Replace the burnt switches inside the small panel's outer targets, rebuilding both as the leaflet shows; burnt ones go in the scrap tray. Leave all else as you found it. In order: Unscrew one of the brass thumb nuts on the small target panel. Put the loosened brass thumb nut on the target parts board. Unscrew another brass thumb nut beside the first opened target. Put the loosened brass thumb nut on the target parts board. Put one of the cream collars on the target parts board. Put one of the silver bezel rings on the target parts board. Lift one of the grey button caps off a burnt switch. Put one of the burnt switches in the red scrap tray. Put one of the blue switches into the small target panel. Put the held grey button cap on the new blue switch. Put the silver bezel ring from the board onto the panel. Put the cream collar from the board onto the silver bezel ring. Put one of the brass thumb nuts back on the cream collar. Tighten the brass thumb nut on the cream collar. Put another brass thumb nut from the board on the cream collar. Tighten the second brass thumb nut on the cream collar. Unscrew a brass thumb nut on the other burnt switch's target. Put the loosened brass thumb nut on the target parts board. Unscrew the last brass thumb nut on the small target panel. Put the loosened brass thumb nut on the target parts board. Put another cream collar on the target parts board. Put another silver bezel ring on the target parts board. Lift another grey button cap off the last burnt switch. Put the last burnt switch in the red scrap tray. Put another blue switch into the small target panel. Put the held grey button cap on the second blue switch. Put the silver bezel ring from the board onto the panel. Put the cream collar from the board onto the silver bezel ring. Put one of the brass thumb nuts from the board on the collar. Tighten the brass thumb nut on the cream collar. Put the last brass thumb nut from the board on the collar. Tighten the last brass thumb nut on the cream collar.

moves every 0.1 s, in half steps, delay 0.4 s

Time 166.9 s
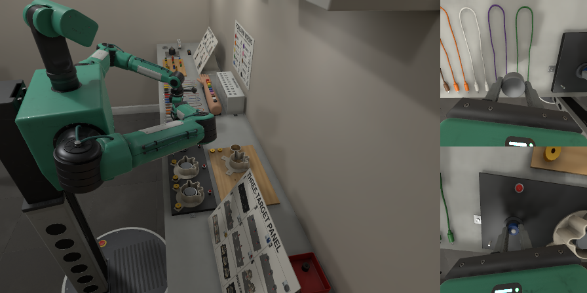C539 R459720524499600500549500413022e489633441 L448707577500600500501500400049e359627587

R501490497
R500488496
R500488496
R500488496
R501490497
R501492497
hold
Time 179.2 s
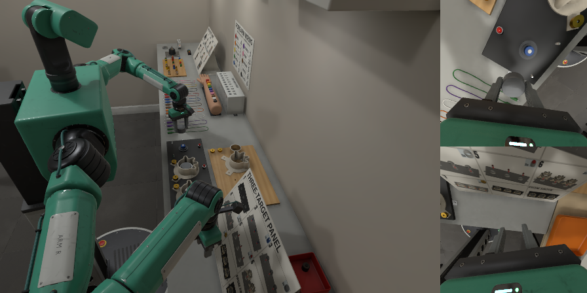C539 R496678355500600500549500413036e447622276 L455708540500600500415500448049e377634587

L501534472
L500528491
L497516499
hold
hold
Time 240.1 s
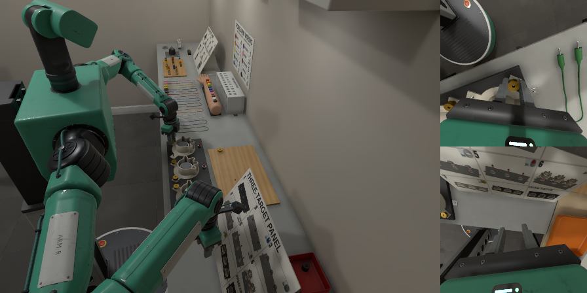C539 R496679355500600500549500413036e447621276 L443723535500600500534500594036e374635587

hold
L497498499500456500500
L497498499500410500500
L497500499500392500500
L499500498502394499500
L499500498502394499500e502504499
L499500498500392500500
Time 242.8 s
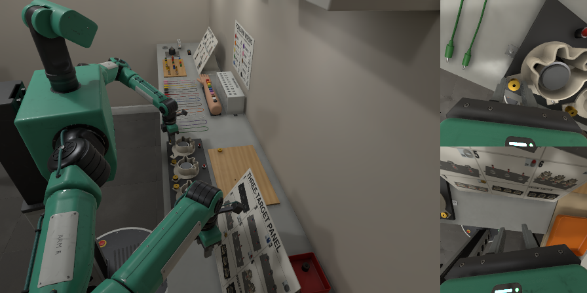C539 R496679355500600500549500413036e447621276 L443723534500600500567500425032e368644584

L497498499500392500500
L497498499502400499500
L497498499502436499500
L500498500500476500500
hold
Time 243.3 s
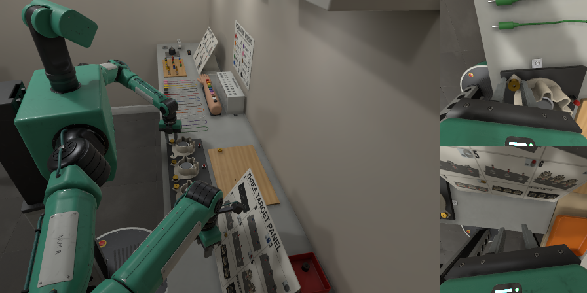C539 R496679355500600500549500413036e447621276 L443723534500600500600500506032e367647584

hold
L497500499499502498468
hold
L497498499500500500500
hold
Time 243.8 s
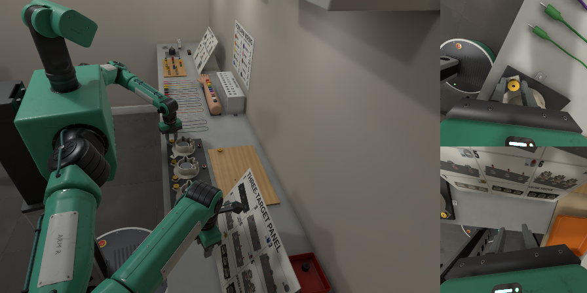C539 R496679355500600500549500413036e447621276 L443723534500600500585500552032e366648583

hold
hold
L497498499500544500500
L497498499500588500500e509488504
L497498499500608500500e509486504
L497498499500608500500e506488503
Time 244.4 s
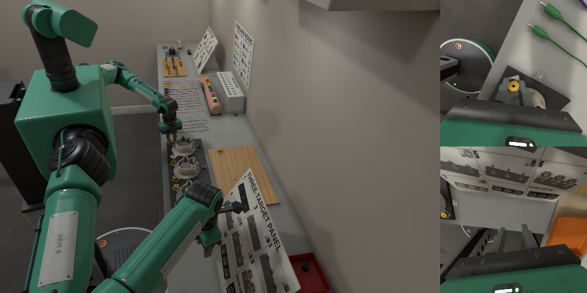C539 R496679355500600500549500413036e447621276 L443723534500600500586500552022e366648583

L497498499500608500500e506490503
L496498500500608500500
L496498500500608500500
L497498499500608500500
L497498499500608500500
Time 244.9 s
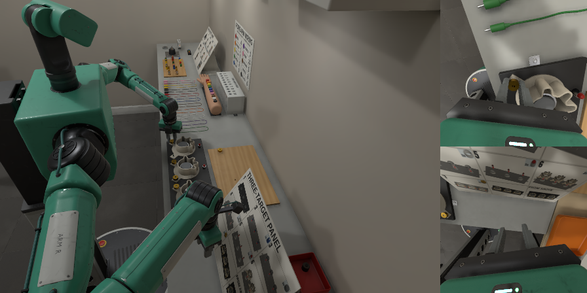C539 R496679355500600500549500413036e447621276 L443723534500600500593500464022e368645584

L497498499500608500500
L497498499500608500500
L497500499500608500500e507486505
L496500500500608500500
L496500500500608500500
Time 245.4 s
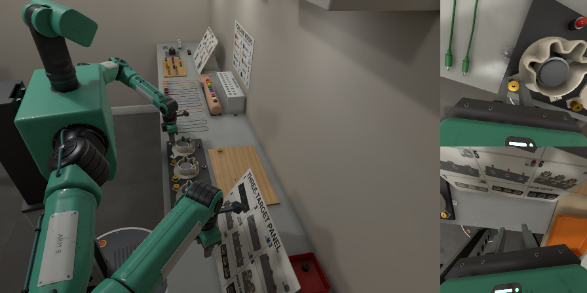C539 R496679355500600500549500413036e447621276 L443723534500600500519500402022e369644585

L496498502500608500500
L496498502500606500500
L496498502500606500500
L496498502500608500500
L496498502500608500500
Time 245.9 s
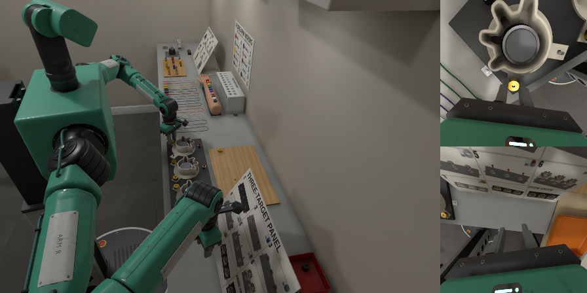C539 R496679355500600500549500413036e447621276 L443723534500600500428500431022e370641585

L496498502500608500500e508486503
L496498502500608500500
L496498502500608500500
L496500502500606500500
L498500501500608500500
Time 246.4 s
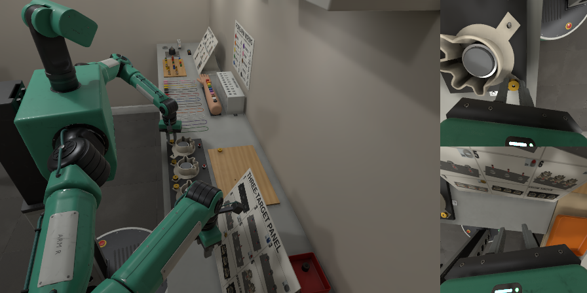C539 R496679355500600500549500413036e447621276 L443723534500600500403500523022e371639586

L498500501500608500500
L499500503500608500500
L499500503500608500500
L498498501500600500500e508488503
L498498501500564500500
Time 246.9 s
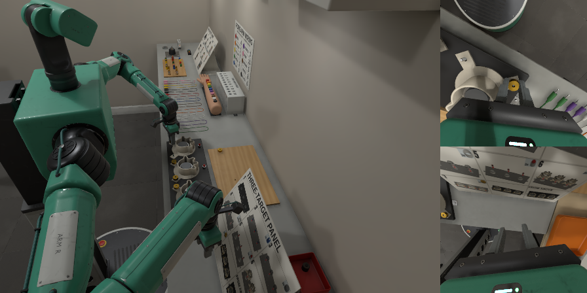C539 R496679355500600500549500413036e447621276 L443723534500600500458500591022e372637586

hold
hold
hold
L498498501500500500515
L498498501500500500510
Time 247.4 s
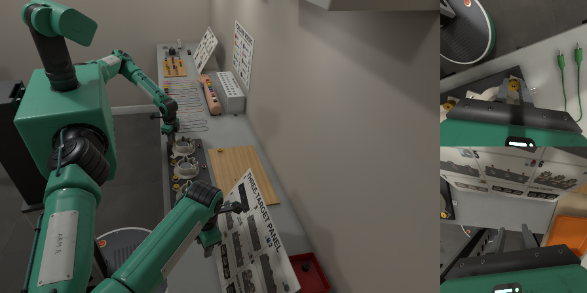C539 R496679355500600500549500413036e447621276 L443723534500600500534500594022e374635587

hold
hold
hold
hold
L498500501500456500500
L498498501500412500500
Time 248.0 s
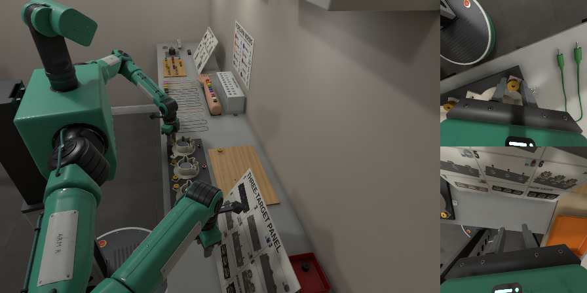C539 R496679355500600500549500413036e447621276 L443723535500600500534500594032e373635587

L497498499500392500500
L497498499500390500500
L497500499500392500500
L500500500500394500500e500504500
L499500498500392500500
L499498498502392499500
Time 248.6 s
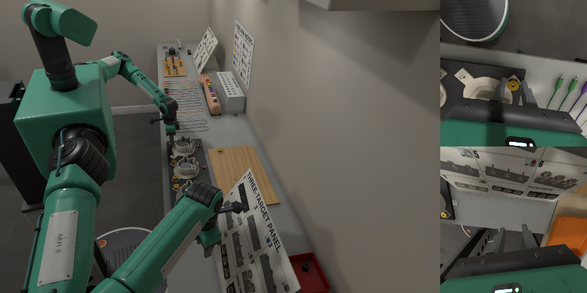C539 R496679355500600500549500413036e447621276 L443723535500600500473500596032e373636586

L497500499502392499500
L497500499500392500500
L500500500500392500500
L500498500500392500500
L498498501500392500500e500504500
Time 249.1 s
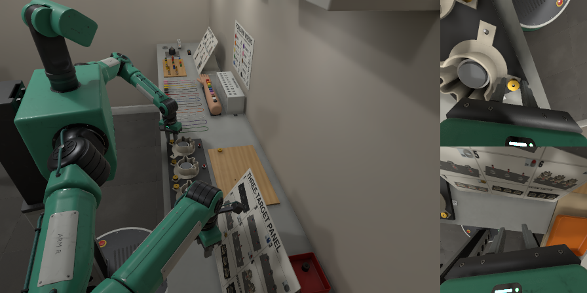C539 R496679355500600500549500413036e447621276 L443723534500600500404500530032e371638586

L498498501500392500500e500502500
L499498498500392500500
L497498499500392500500
L497498499500392500500
L497498499500392500500
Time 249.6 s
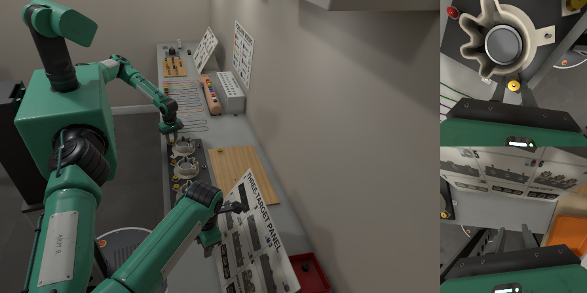C539 R496679355500600500549500413036e447621276 L443724535500600500423500436032e370641586

L499498498500392500500
L500498500500394500500e499506498
L500498500500392500500e499504498
L498498501500394500500e496506497
L497498499500394500500e495508498
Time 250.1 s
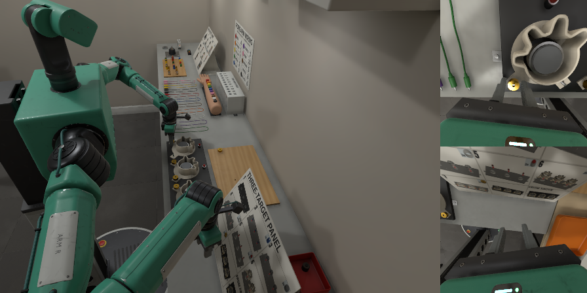C539 R496679355500600500549500413036e447621276 L443723534500600500513500401032e369643585

L497498499502392499500e495510498
L497498499502392499500e496510497
L499500498499392498500e496510497
L499500498499392498500e495510496
L498500501500400500500
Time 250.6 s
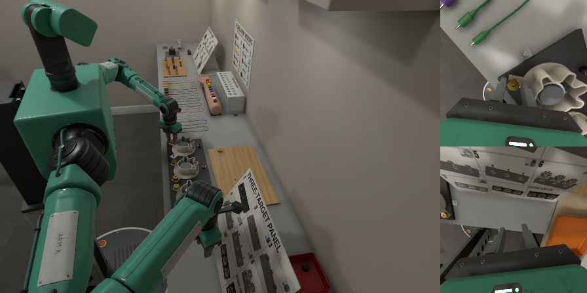C539 R496679355500600500549500413036e447621276 L443723534499600500590500457032e368645584

L498500501500438500500
L497500499500478500500
hold
hold
L498498501500500500493
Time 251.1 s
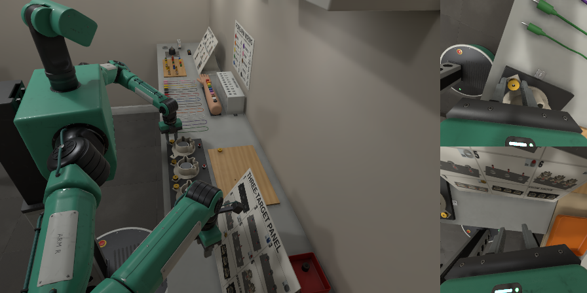C539 R496679355500600500549500413036e447621276 L443723534500600500586500550032e366648583

hold
L498498501500500500493
hold
hold
hold
L499498498500544500493
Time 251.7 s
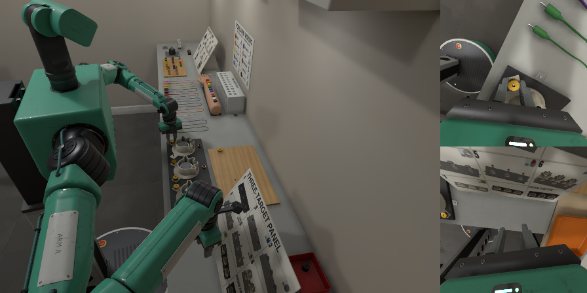C539 R496679355500600500549500413036e447621276 L443723534500600500585500552025e366648583

L499498498500590500504
L497498499500608500500
L498496501500608500500
L497498499500608500500e507486505
L497498499500606500500
L497498499500608500500
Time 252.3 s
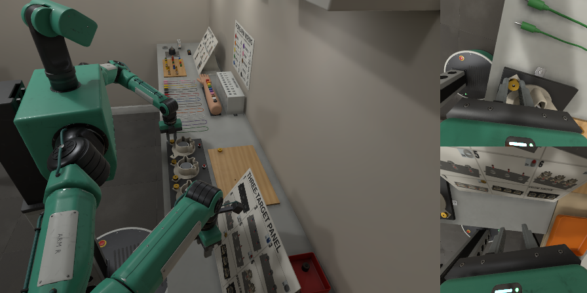C539 R496679355500600500549500413036e447621276 L443723534500600500599500513022e367647584

L498498501500608500500
L498498501500608500500
L497498499500608500500
L498500501500608500500
L498500501500600500500e509488504
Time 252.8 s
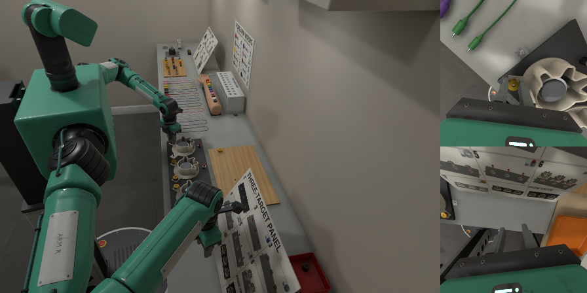C539 R496679355500600500549500413036e447621276 L443723534500600500572500430022e368645584

L498500501500564500500
hold
hold
hold
L498500501500544500500
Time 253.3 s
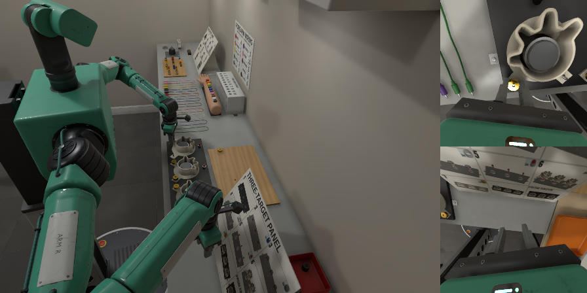C539 R496679355500600500549500413036e447621276 L443723534500600500482500402022e369642585

L497500499500590500500
L497500499500608500500
L497500499500602500500
L497500499500566500500
L497500499500526500504
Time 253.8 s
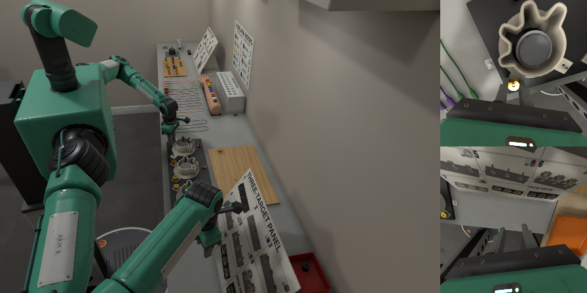C539 R496679355500600500549500413036e447621276 L443723534500600500461500408022e370642585

hold
hold
hold
hold
L497500499500544500500
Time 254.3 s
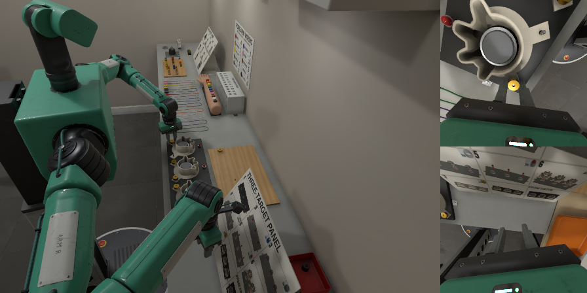C539 R496679355500600500549500413036e447621276 L443723534500600500412500453024e370641586

L497500499500590500500
L497498499500606500500e510488502
L497498499500600500500
L497498499500564500500
L497498499500526500500
hold
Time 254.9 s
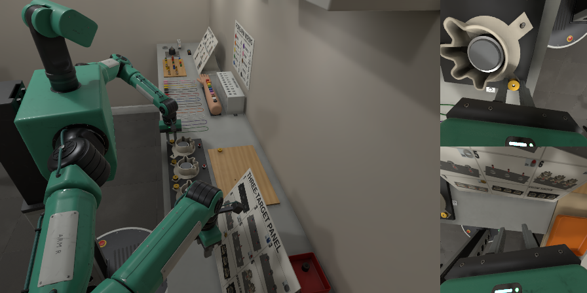C539 R496679355500600500549500413036e447621276 L443723534500600500400500493023e371640586

hold
L497498499500546500500
L497498499500590500500
L497500499500608500500
L498500501500600500500
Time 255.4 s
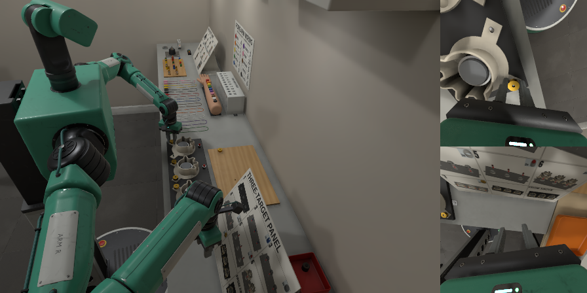C539 R496679355500600500549500413036e447621276 L443723534500600500405500530024e371639586

L498500501500564500500
hold
hold
hold
L499500498500546500500
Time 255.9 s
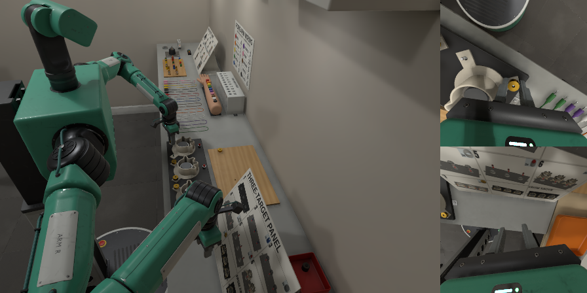C539 R496679355500600500549500413036e447621276 L443723534500600500451500587024e372638586

L499500498500590500500e510490502
L499500498499608498500e510488502
L502500499499600498500
L499500498500564500500
L499500498500524500500
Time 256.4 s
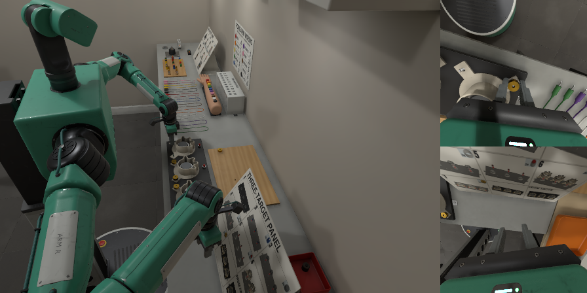C539 R496679355500600500549500413036e447621276 L442724534499600500477499597024e372637586

L497500499500506500500
hold
L497500499500502500490
hold
hold
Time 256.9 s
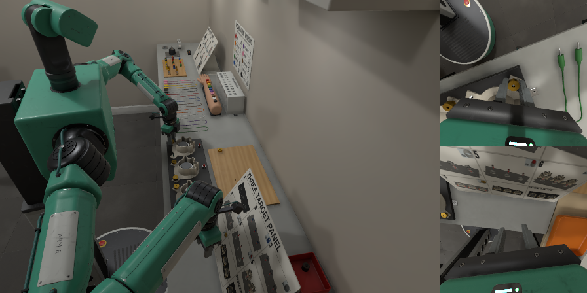C539 R496679355500600500549500413036e447621276 L443724534500600500533500594024e374635587

L497498499500506500500
L497498499500512500500
L497498499500514500500
L497498499500514500500
L499498498500514500500
L499498498500514500500
hold
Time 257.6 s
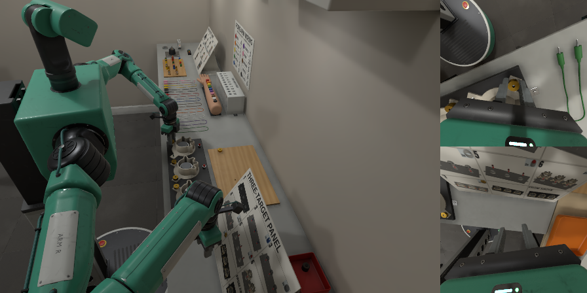C539 R496679355500600500549500413036e447621276 L443724534500600500539500592024e374635587

hold
L499498498500502500515
L499498498500502500510
hold
hold
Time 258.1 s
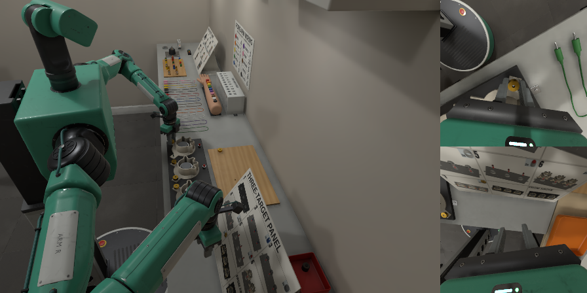C539 R496679355500600500549500413036e447621276 L443724534500600500546500589024e374635587

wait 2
L500484500
L500468500
L500452500
L502442499500496500500
L519436497500476500500
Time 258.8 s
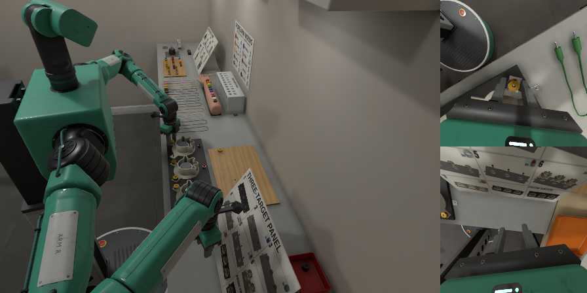C539 R496679355500600500549500413036e447621276 L443724534500600500547500588034e374635587

L535442493498456501504
L548462488500440500500
L553484486500432500497e557508497
L554496487500428500500
L551498489500428500500
